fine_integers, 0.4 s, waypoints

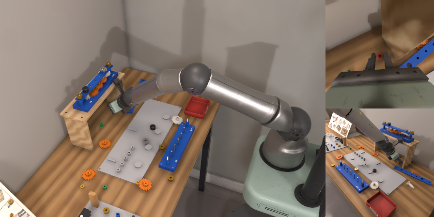R 776 -27 17, 63 -28 -72, -41 -91 0, 24. Camera 122 903 1025, 30 -67 -67, -92 -39 -2
77583,-2713,1716,27158,-5810,10924,2359

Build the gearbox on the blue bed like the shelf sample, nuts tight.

77528,-2751,1670,27156,-5813,10928,0
